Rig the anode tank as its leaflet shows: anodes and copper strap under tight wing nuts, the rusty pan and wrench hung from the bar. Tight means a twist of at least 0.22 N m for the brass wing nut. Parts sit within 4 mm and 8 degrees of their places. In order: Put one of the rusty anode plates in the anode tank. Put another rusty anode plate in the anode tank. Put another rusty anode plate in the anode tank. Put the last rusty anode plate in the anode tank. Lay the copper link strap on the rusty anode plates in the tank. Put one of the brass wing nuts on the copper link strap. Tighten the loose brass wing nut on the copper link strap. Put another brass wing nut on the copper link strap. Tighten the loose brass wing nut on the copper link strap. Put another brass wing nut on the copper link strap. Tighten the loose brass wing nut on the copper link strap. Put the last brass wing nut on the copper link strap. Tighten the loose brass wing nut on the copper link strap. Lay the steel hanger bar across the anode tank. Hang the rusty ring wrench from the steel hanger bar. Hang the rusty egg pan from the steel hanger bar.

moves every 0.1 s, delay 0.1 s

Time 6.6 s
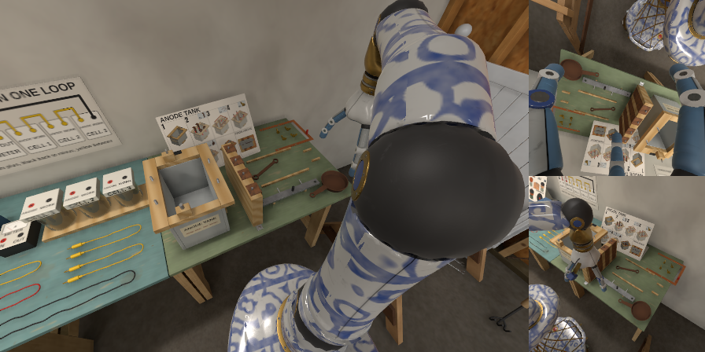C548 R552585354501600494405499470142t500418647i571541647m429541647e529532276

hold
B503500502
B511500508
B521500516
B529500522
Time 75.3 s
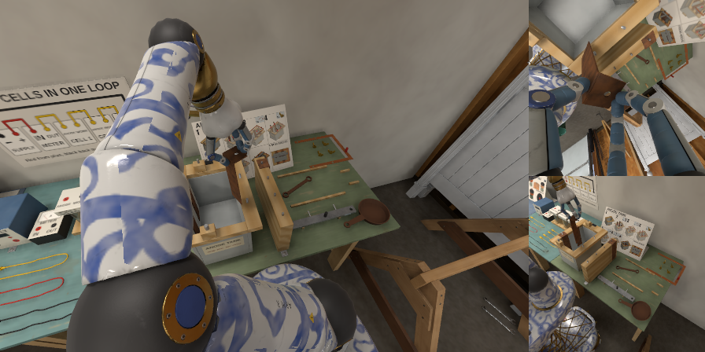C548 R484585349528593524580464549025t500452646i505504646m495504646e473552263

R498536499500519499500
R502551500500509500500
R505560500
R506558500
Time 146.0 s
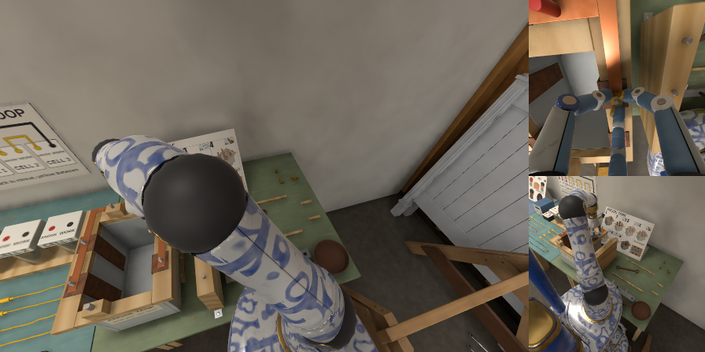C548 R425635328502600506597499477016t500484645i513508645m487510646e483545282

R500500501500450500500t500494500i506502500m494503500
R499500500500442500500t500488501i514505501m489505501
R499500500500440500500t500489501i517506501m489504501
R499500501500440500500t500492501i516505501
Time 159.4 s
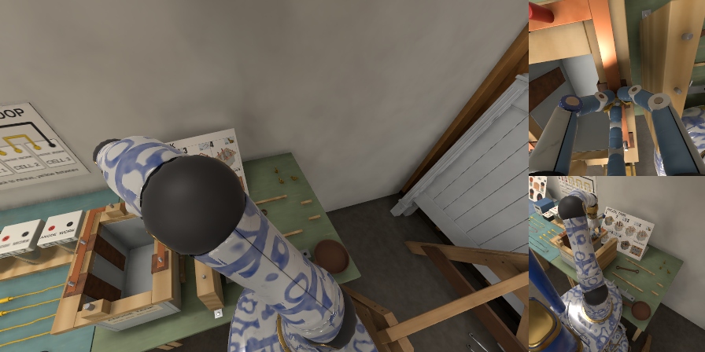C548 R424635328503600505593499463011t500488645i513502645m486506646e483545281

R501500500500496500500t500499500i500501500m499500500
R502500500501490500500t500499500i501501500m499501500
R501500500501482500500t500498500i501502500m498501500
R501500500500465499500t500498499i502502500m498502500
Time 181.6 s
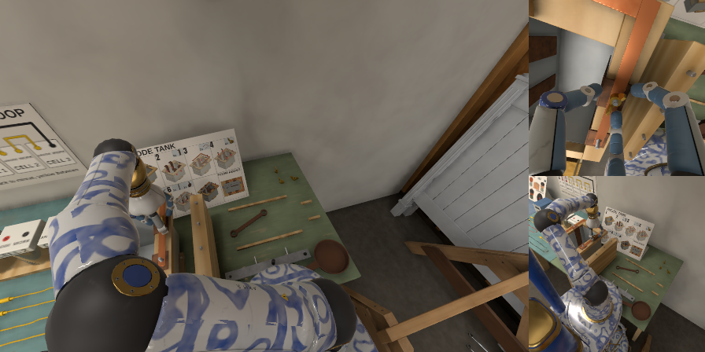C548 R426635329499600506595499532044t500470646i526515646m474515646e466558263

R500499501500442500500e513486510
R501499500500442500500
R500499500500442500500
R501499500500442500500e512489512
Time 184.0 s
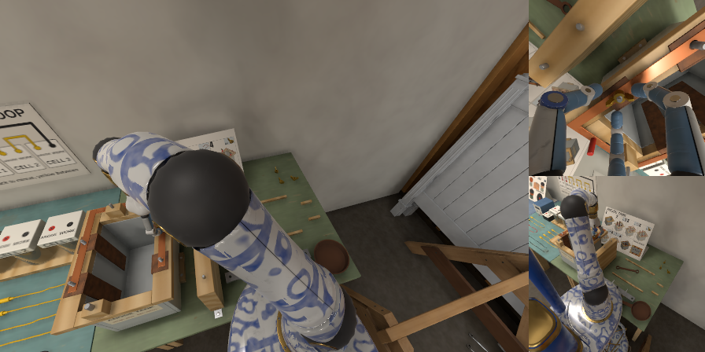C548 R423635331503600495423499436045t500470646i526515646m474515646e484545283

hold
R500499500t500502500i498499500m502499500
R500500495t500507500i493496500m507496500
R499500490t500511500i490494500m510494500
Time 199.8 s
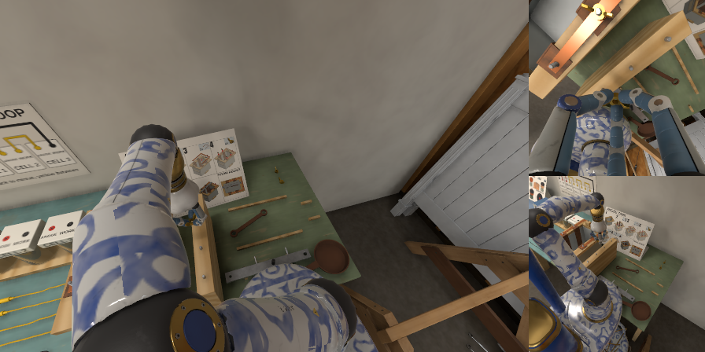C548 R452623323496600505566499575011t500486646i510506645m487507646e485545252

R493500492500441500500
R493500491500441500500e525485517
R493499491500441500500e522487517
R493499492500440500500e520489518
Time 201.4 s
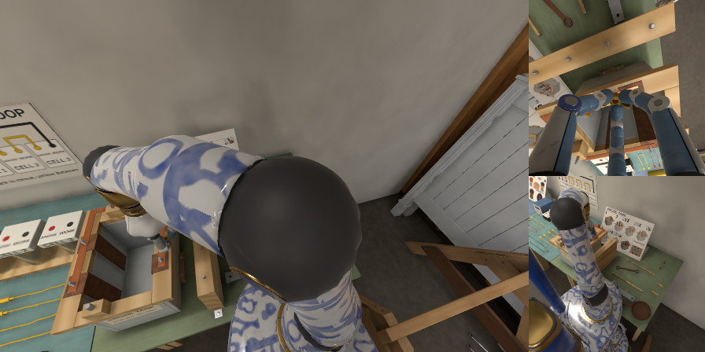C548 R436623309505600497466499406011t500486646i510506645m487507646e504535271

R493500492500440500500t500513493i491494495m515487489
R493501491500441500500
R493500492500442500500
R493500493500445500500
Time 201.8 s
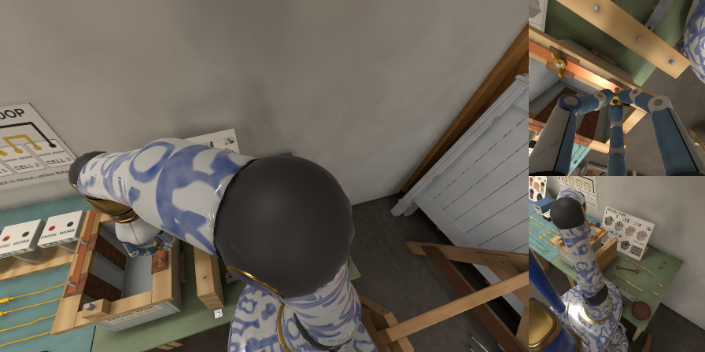C548 R433623304506600502550499413011t500486646i510506645m488507646e503535271

R495505494500458501500
R497511496500472501500
R498517498500486500500
R499519499
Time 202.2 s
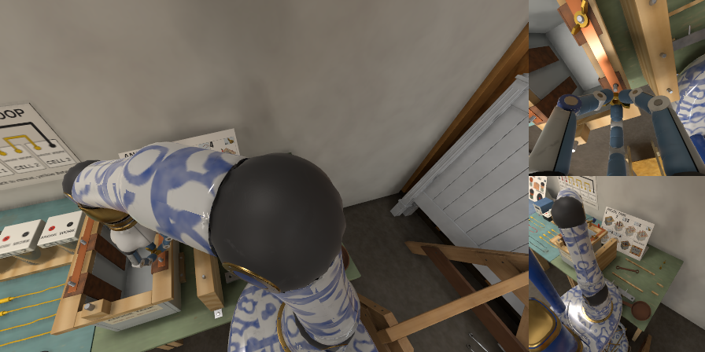C548 R432627302504600505583499445011t500486646i510506645m488507646e501536272

R500513500
R501504500500500501500
hold
hold
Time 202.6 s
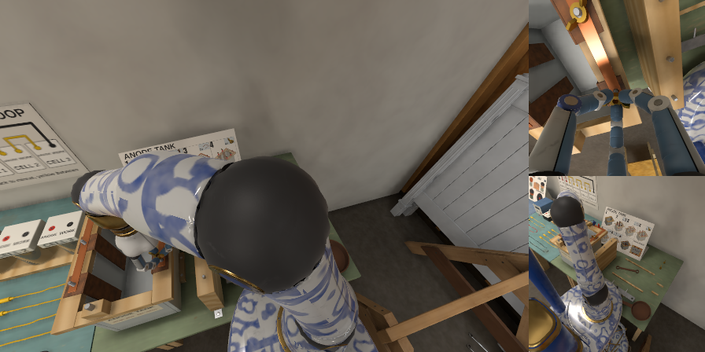C548 R433631302504600504584499445011t500486646i510506645m488507646e500536272

R499501499
R499502498
hold
R500502500
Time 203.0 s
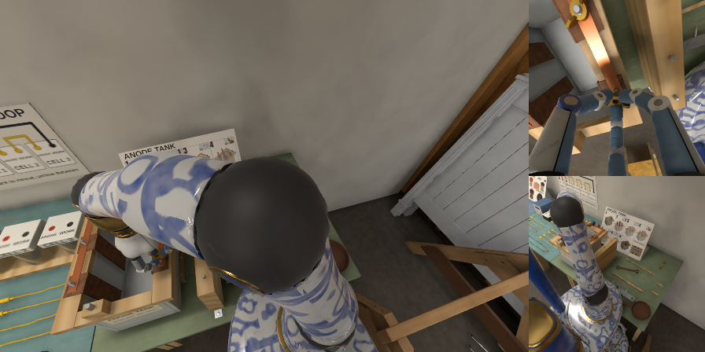C548 R432631301504600504583499445011t500486646i510506645m488507646e499536271

R500503500
R500504500
R500503500
hold
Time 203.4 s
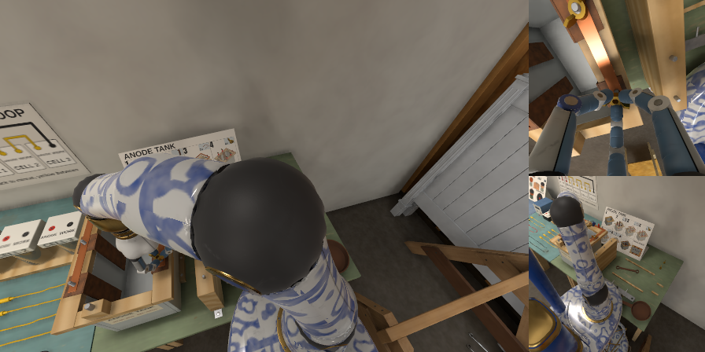C548 R432633301504600504583499445011t500486646i510506645m488507646e498536271

R500500500
hold
R500500500
R500502500i492495496
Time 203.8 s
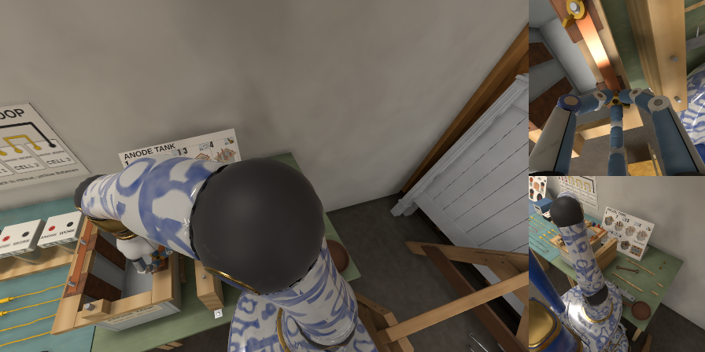C548 R432633301504600504583499445011t500486646i510506645m488507646e499536271

R500503500e500500504
R500503500
R500503500
R500502500
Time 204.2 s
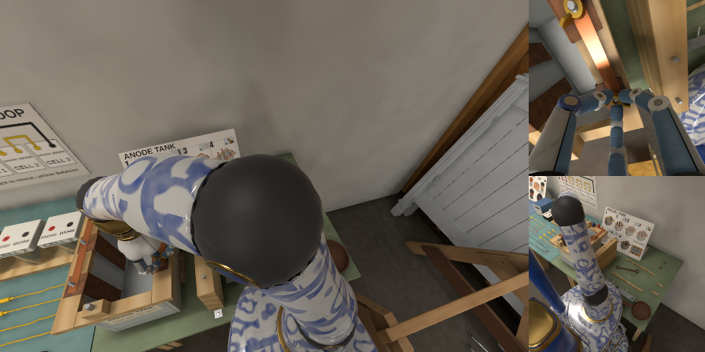C548 R432634301504600504583499445011t500486646i511506646m488507646e498536272

hold
hold
R500500500500511500500
R500500500500525500500t500512494i492496496m513487491
R500500500500541500500t500511494i493497496m512487491
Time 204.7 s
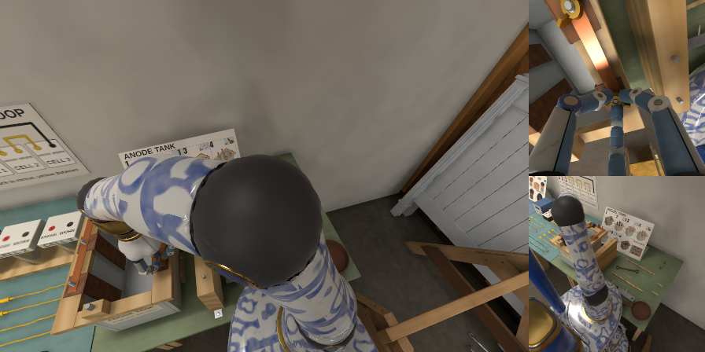C548 R432634301504600504577499436011t500486646i511505646m488508646e498536272

R500500501500552500500i493497497m511487492
R499500501500558500500t500510495e495502493
R499500501500560500500i494497497
R500500501500560500500m511487492
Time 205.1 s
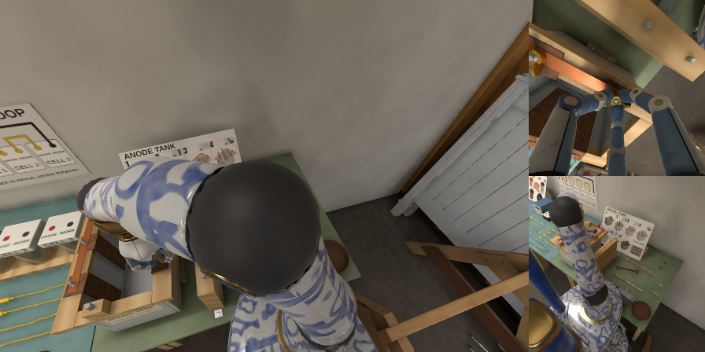C548 R431634302506600500511499401011t500486645i511506646m488508646e497537270

R500500501500560500500
R500500501500559500500e494503490
R500500501500559500500
R500500501500560500500
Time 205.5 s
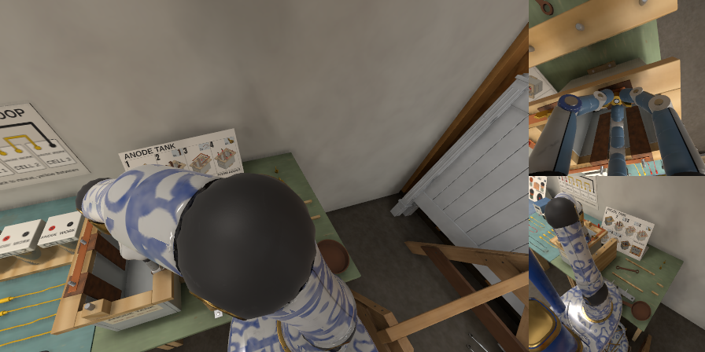C548 R431634304503600495431499428012t500486645i512506646m488508646e496538266

R500500502500560500500i492498496m510487492e493503489
R501500502500560500500
R501500502500560500500
R501500502500559500500e492506485
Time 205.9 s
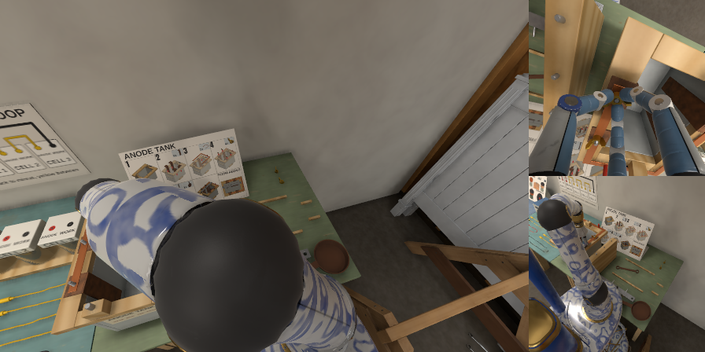C548 R432635305498600494400499508012t500486645i513506646m488508646e494539262

R501500502500559500500i491499496
R500500501500560500500i488499496m511491494e489509481
R500500502500560500500
R500500502500559500500t500508496i488499495m511494494e487512479
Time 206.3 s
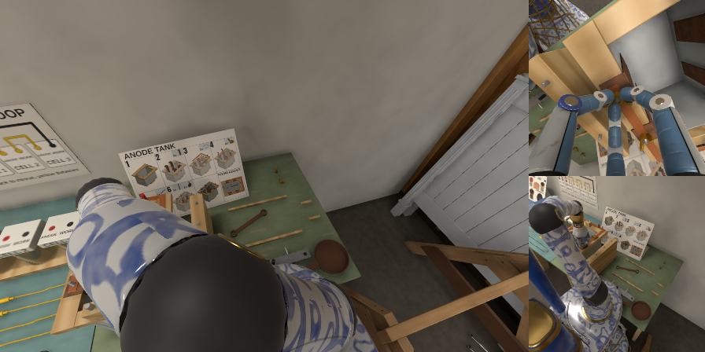C548 R434634305495600497442499581011t500487645i513505646m487503645e489542254

R500500502500559500500
R500500501500560500500
R500500501500556500500m511496494e484516478
R501500501500535500500
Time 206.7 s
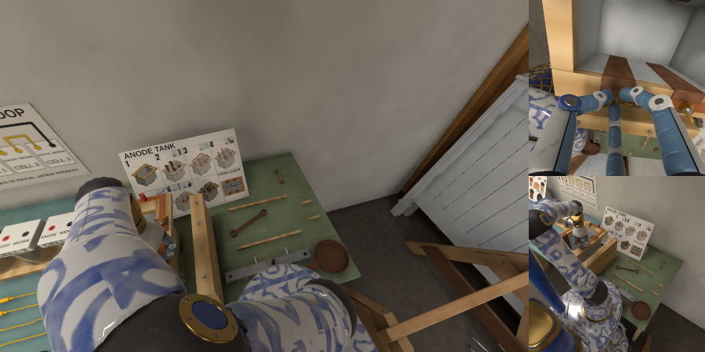C548 R434634303494600502525499597012t500486645i513506646m487503646e483548245

R501500501501513500500m512497494
R501500502
R501500502500500500500
Rm513497494
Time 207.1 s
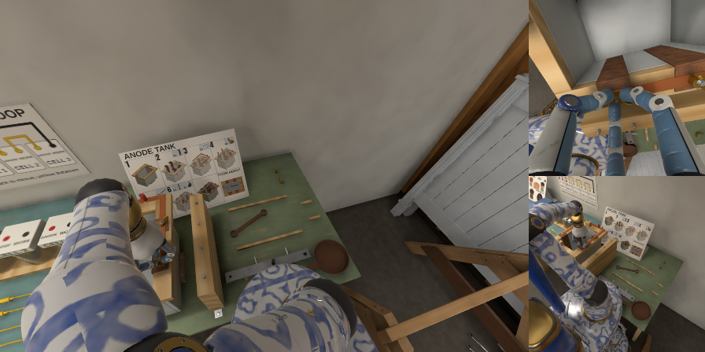C548 R434635303495600504544499590011t500487645i513506646m487504646e483549244

Rt500506497i491499497m510498496
R501500502500499500500t500502499i497500499m503499499
R500501502500497500500t500499500i501500500m499500500
R500501502500490500500t500499500i501501500m499501500
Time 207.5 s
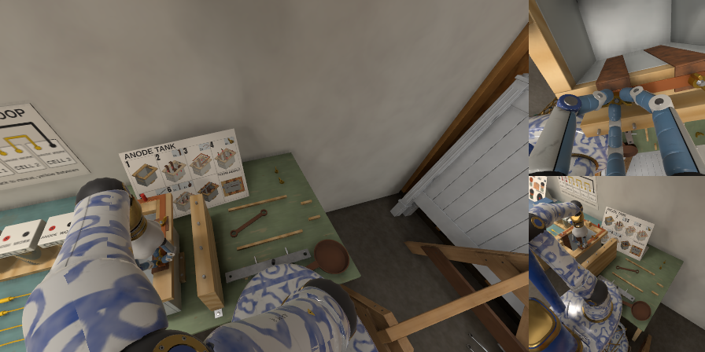C548 R434635303495600503543499590013t500485646i513505646m486504646e482549244

R500501501500481500500t500499500i502502500m499502500
R501500501500466500500t500498500i502502500m499502500
R501500500500452500500t500495500i506504500m496504500
R501500501500444500500t500487500i510507500m490508500e512488518
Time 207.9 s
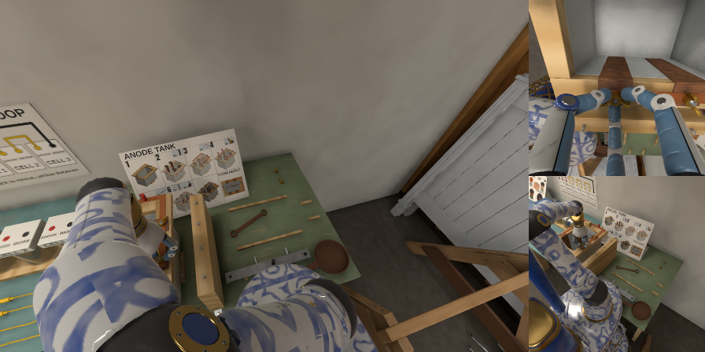C548 R434635304494600501498499600019t500482646i516508646m484506646e486545250

R501500500501442500500t500483500i510507500m490508500
R501500500501443500500t500485500
R500499500500443500500t500494500m497503500
R500500500500443499500t500502500m499502500e508494516
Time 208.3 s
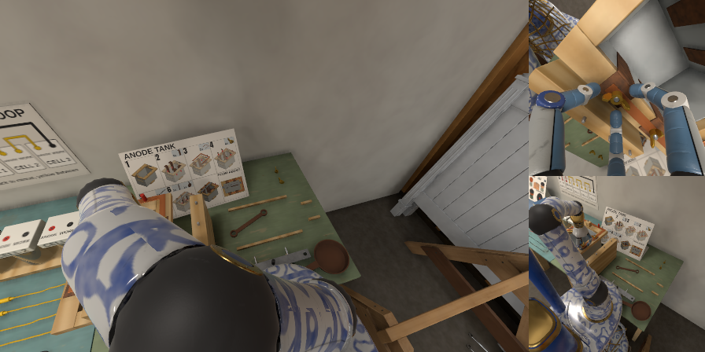C548 R433635306495600496424499564046t500465646i525514646m474514646e491541258

R500500500500444500500t500505500
R500500500500444500500
R500499501500443500500e505496511
R500499500500443500500
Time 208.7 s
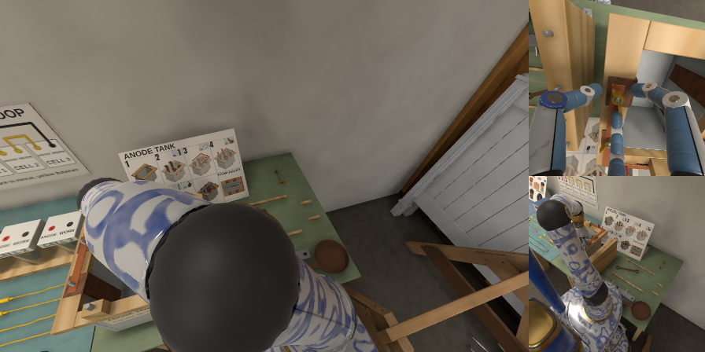C548 R432635306499600494400499497044t500470646i526514646m474515646e493539263

R500499499500443500500
R501499501500444500500
R500500501500444500500e503499507
R500500500500443500500
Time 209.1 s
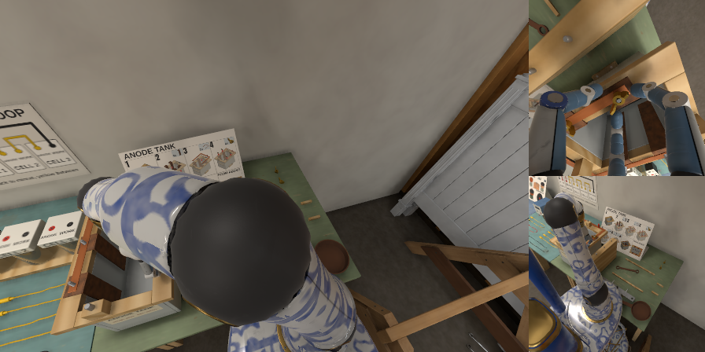C548 R430635304504600496444499417044t500470646i526514646m474515646e496537268

R500500500501443500500
R500499500501443500500
R500500500500443500500
R500500500500444500500e501499504
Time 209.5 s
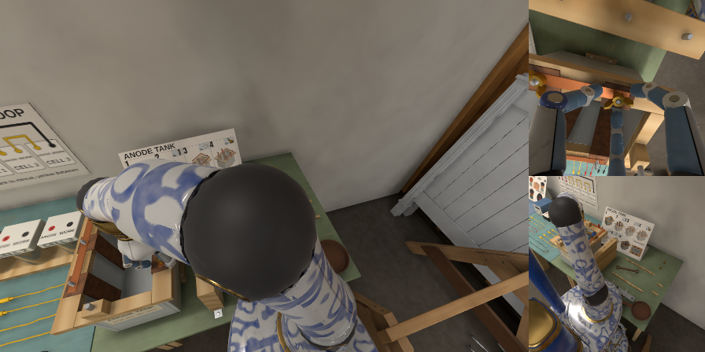C548 R431635303506600501524499403044t500470646i526514646m474515646e497537272

R500500500500447500500
R501500499500466500500
hold
R500499500
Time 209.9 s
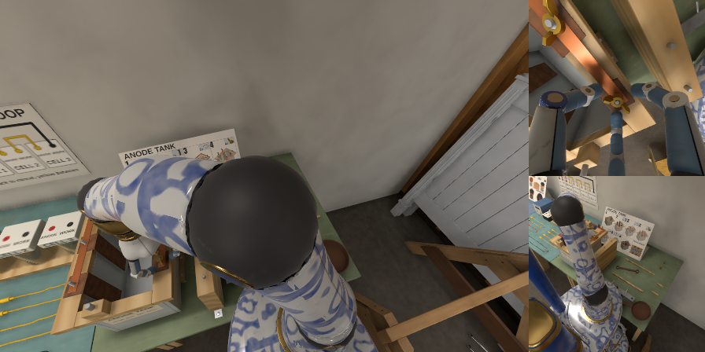C548 R432635302505600503568499427044t500470646i526514646m474515646e498537272

R500499500500500500500
hold
hold
R500500500500523500500t500501500i498499500m502499500
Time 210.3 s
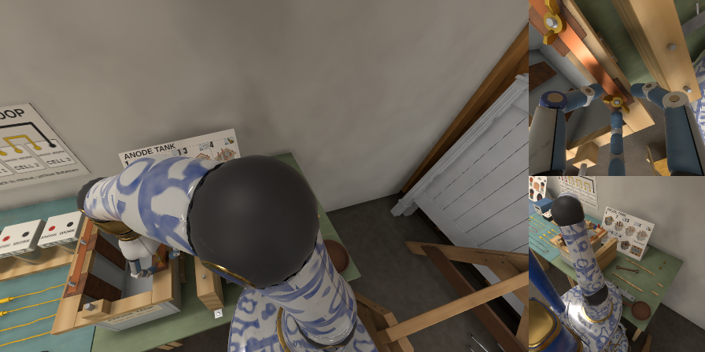C548 R432635302505600503569499427044t500470646i526514646m474515646e498537272

R500500500500543500500t500507500i493496500m507496500
R500500500500541500500t500510500i490495500m510495500
R500500500500533500500t500510500i490495500m510494500e497501494
R500500500500539500500t500510500i496498500m508495500
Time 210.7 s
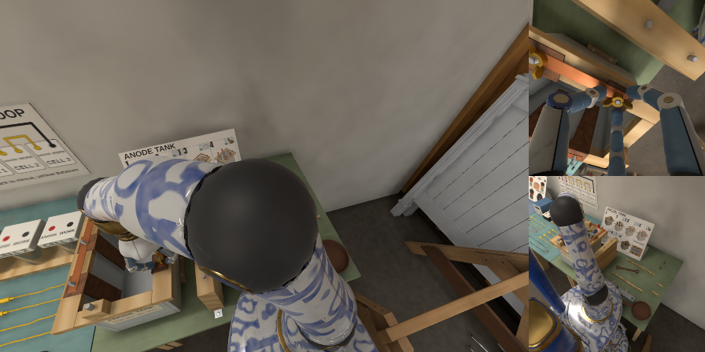C548 R431635303506600501525499403028t500478646i519511647m481511646e498537272

R500500500500550500500t500504501i496497500m504497500
R500500500500557500500t500504501i496498500m503498500
R500500500500558500500t500500499i495499498m503498498e495502491
R499500500500558500500t500504497i491498496m507496496
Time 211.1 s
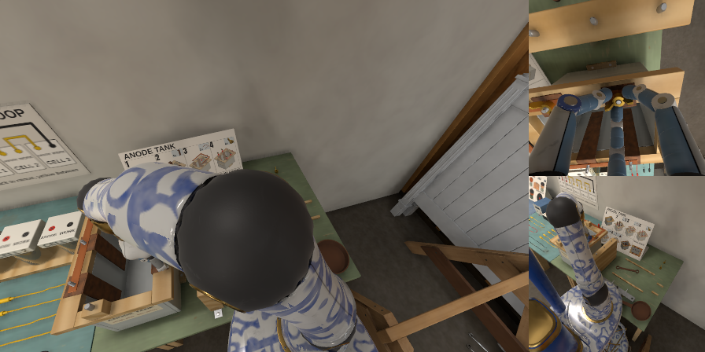C548 R431635304505600497453499412018t500484647i517507647m486508647e496537269

R499500500500558500500t500506496i487496493m511494494
R500500501500558500500t500506497i486496493m511494494e495503489
R499499501500557500500t500505498
R499499500500558500500
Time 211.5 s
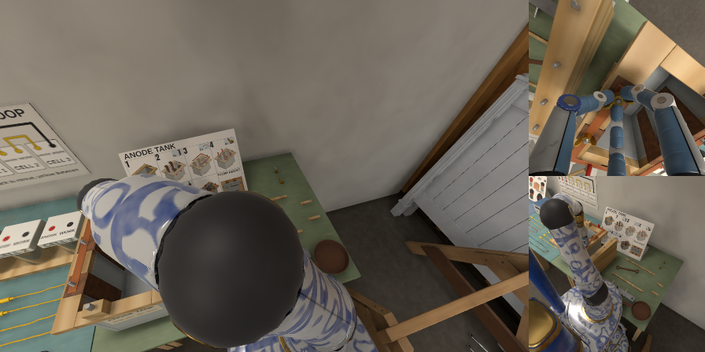C548 R432635305500600494401499487012t500487644i515504645m489506645e494539264

R499499501500558501500t500505498i487498495e494505486
R499499501500558501500
R499499501500558500500t500506497
R499499501500558500500e489508482
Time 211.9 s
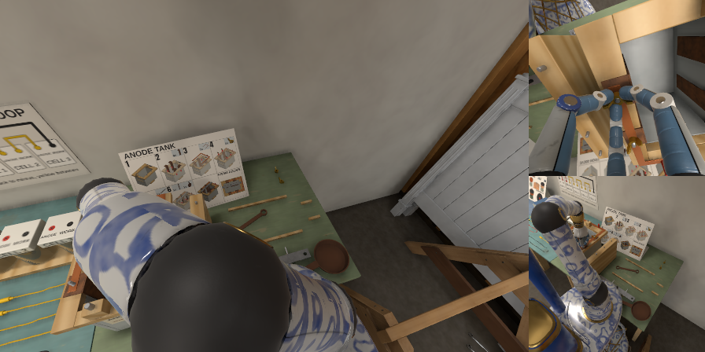C548 R433635306496600496418499558012t500486645i515503645m488505645e492540260

R499499502500558500500
R500499502500558500500
R500499502501557500500e487513479
R500499502501557500500
